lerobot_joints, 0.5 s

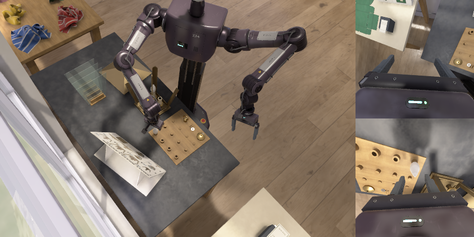R joints 78 12 -118 71 -61 9 -20, 448 -63 110, -19 3 -98, -16 -99 0, 53. L joints -2 120 -6 126 -55 -7 110, 450 425 397, 41 22 -88, -27 -90 -35, 110. Torso joints 944. Base. Camera 1204 238 1725, -47 -10 -88, -33 94 7
{"right_j1.pos": 78.3, "right_j2.pos": 12.1, "right_j3.pos": -117.9, "right_j4.pos": 71.1, "right_j5.pos": -61.5, "right_j6.pos": 8.8, "right_j7.pos": -19.9, "right_grip.pos": 48, "left_j1.pos": -2.1, "left_j2.pos": 119.6, "left_j3.pos": -6.2, "left_j4.pos": 126.1, "left_j5.pos": -54.6, "left_j6.pos": -7.4, "left_j7.pos": 110.2, "left_grip.pos": 100, "t1.pos": 943.7, "forward.pos": 0.0, "left.pos": 0.0, "turn_left.pos": 0.0}

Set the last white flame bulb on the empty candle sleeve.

{"right_j1.pos": 77.2, "right_j2.pos": 11.8, "right_j3.pos": -118.3, "right_j4.pos": 70.1, "right_j5.pos": -60.6, "right_j6.pos": 8.3, "right_j7.pos": -20.2, "right_grip.pos": 48, "left_j1.pos": -2.3, "left_j2.pos": 119.6, "left_j3.pos": -6.1, "left_j4.pos": 126.0, "left_j5.pos": -54.5, "left_j6.pos": -7.4, "left_j7.pos": 110.3, "left_grip.pos": 100, "t1.pos": 943.7, "forward.pos": 0.1, "left.pos": 0.1, "turn_left.pos": 0.0}
